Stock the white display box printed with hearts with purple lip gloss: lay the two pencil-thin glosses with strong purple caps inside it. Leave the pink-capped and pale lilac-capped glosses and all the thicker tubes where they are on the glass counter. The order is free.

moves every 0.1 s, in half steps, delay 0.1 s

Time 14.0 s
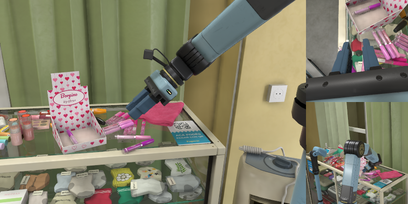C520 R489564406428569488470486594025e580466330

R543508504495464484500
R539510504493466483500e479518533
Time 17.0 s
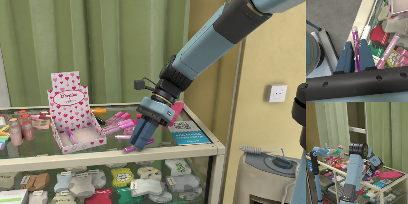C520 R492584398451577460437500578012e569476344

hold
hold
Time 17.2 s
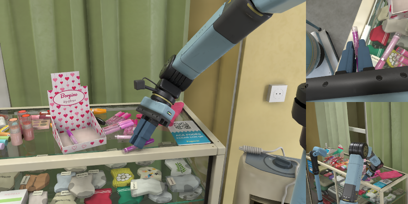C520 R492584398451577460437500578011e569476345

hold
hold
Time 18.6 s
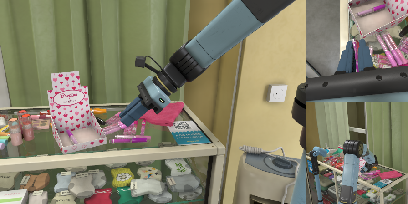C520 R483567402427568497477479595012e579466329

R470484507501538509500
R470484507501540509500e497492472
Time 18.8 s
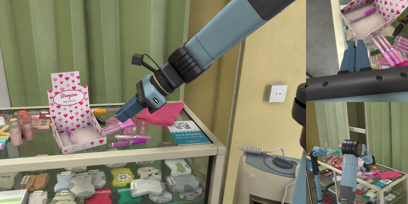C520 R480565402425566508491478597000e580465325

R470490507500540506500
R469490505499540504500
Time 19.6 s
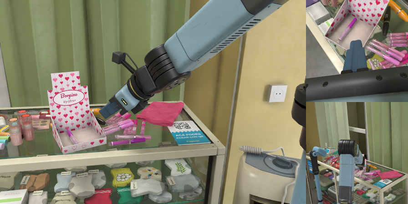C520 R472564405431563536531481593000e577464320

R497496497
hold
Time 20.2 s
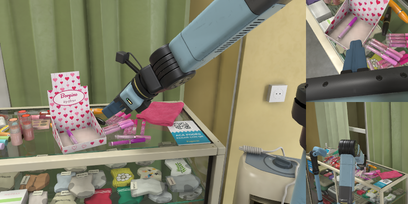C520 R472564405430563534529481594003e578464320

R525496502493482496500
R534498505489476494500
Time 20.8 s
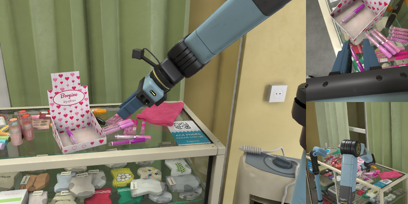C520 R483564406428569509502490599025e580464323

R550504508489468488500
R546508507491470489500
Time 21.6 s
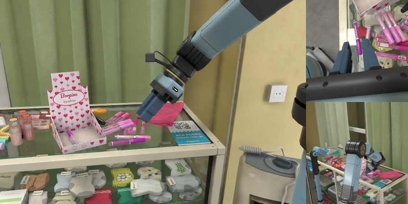C520 R495568408439577482471499596025e578468334

R491506495
R480520491
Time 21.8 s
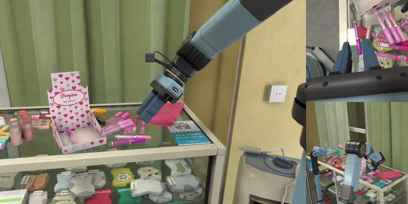C520 R495568408439577482471499596025e578468334

R464540486500498500500
R453554483
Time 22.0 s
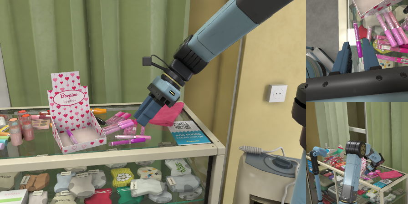C520 R493571407439577482471499596025e577469335

R452556484
R460546487
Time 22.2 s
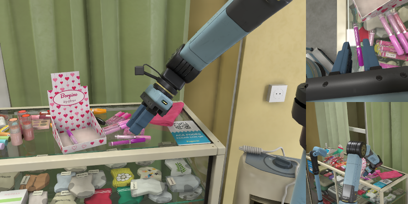C520 R487578405439577481470500595025e574471337

R473530491500500500500e474512510
R484516493e482508505
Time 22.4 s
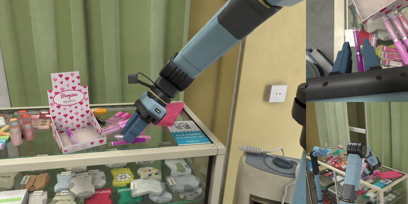C520 R484583404439577481470500595025e572473340

R493504496
hold
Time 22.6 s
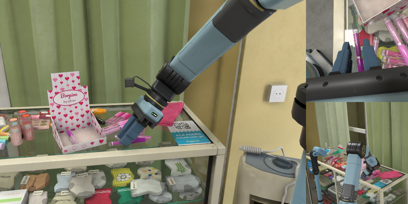C520 R482584403439577481470500595025e569474340

hold
R500496500500500500475
hold
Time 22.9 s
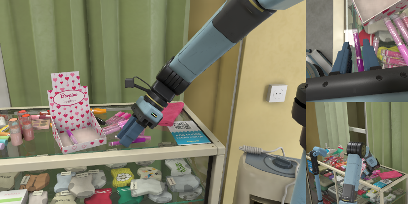C520 R482584403439577481470500595025e569474340

hold
hold
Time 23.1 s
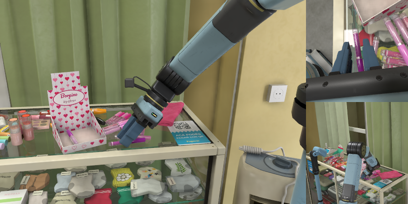C520 R482584403439577481470500595022e569474341

hold
hold
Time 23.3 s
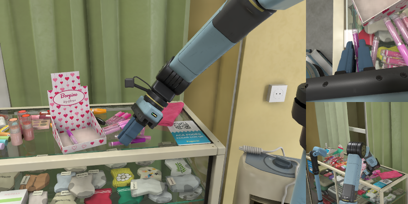C520 R482584403439577481470500595011e569474341

hold
hold
R498490499
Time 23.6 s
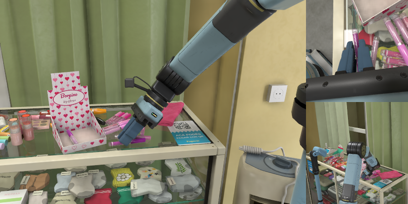C520 R482584403439577481470500595011e569474341

R496480499502500501500
R494464500505502504500
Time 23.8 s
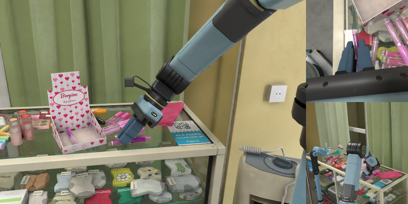C520 R482583404439577481470500595011e569474340

R491452501506506508500
R489452503505516512500
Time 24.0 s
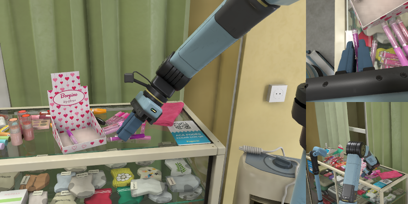C520 R481579404437576483471497596011e570473339

R488460505501528515500
R489466503499534516500
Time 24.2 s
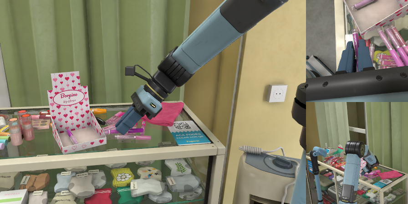C520 R480575404433573489478495597011e572471336

R490470505499534516500
R490472505499534515500
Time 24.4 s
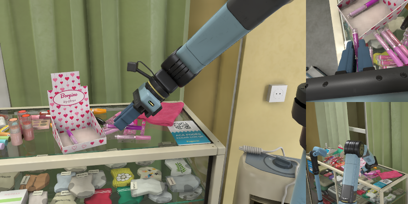C520 R479572405428569497491495599011e575469333

R488474505498536514500
R484474503498538512500
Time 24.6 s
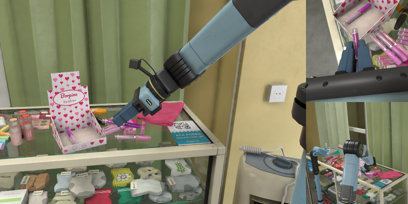C520 R478569405424565507504495600011e577467330

R484476505499538510500
R482478505498536508500
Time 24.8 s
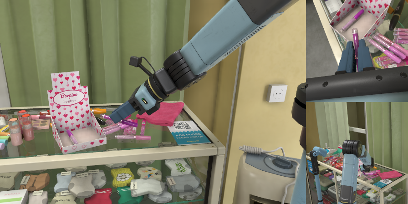C520 R476567406423562517518496598011e578466327

R479480506498536508500
R477484505496538505500
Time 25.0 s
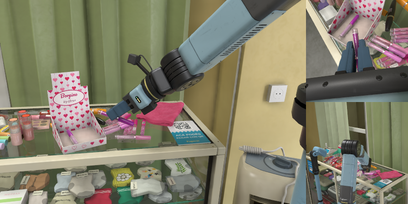C520 R474565407424560526531498595011e579465325

R474488502496538501500
R474492502494538498500
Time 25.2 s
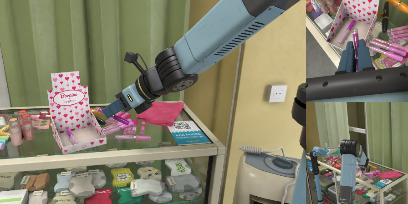C520 R472564407428559535544500590011e578464323

R472496501492538498500
R470498501491536495500e486506512
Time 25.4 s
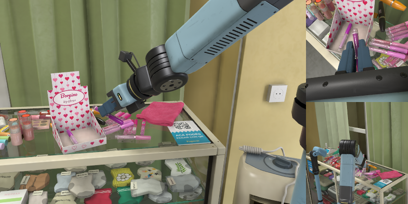C520 R469563407433561544556502583011e577464321

R468498500490536491500e497510535
R473498504489536488500e491514539
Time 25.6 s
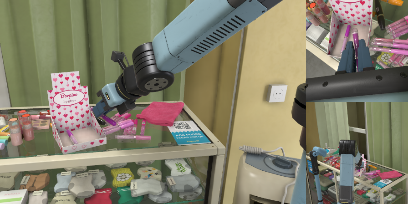C520 R466564408441564549567503575011e575465322

R469502498487532487500
R472504497487528487500
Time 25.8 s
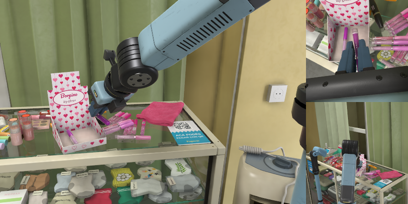C520 R463564408451569554576503565011e574466326

R476504496490522486500
R482502496493516489500
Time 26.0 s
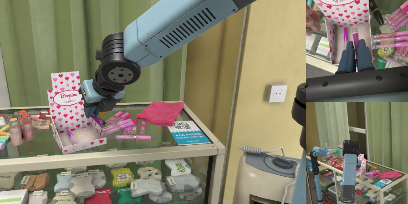C520 R460565408459573555582503557011e571468329

R488502498494510492500
R494500498497506495500
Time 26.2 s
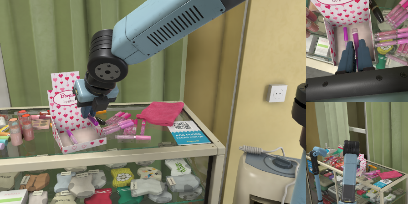C520 R458565407465576555585501553011e568470331

hold
hold
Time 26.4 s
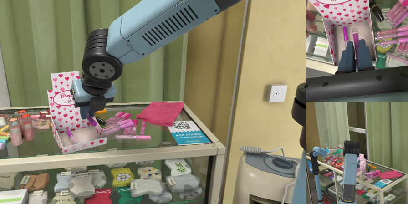C520 R458566407467577555586500551011e567471332

hold
R498496499
hold
R496502505
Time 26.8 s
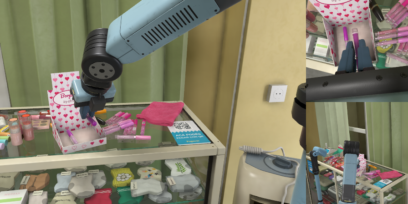C520 R458566407467577555586500551011e567471332

R491512514
R482528528
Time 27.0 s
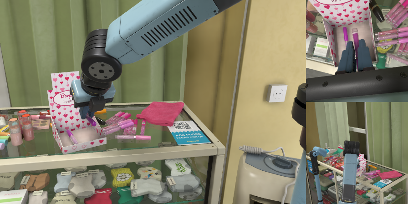C520 R457566408467577555586500551011e566471332

R474544540500498500500
R475558538
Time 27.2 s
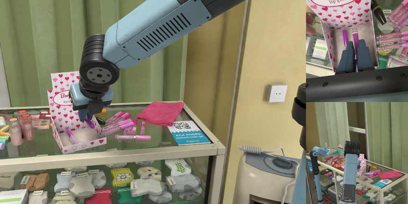C520 R455570412467577555586500552011e564473335

R486560525
R493548508
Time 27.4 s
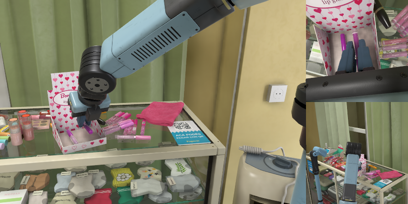C520 R453577416467577554585500552011e560477339

R497532501
R498516499500500500514
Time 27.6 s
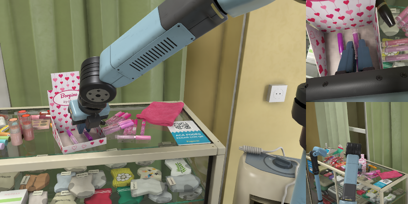C520 R452582416467577554585500552011e557479341

R500502500500500500512
hold
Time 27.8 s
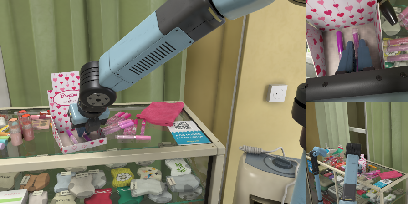C520 R452584416467577554585500552013e556480341

hold
hold
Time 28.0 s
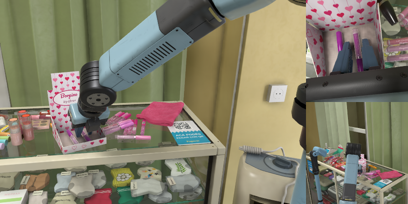C520 R452583416467577554585500552023e556480341

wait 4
R500498500
R502498501
hold
hold
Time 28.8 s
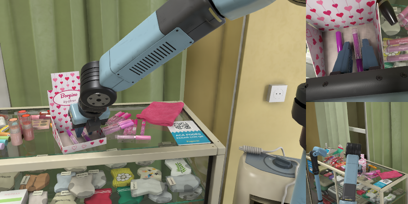C520 R452584416467577554585500552023e556480341

hold
R501490498
R502482494
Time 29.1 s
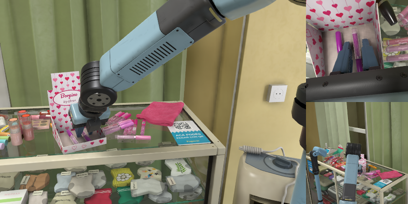C520 R452584416467577554585500552023e556480341

R506468489
R507452484500500500540
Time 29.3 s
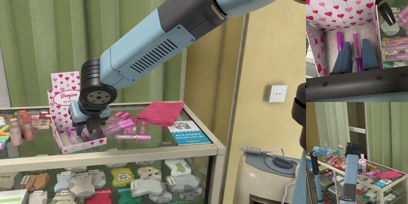C520 R453581416467577554585500552023e557479341

R513432473500500500540
R520416464500500500540
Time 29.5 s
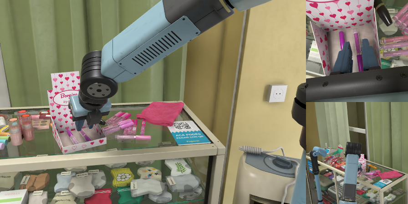C520 R454576414467577554585500552023e559477339

R527412456500500500540
R530418453500500500540
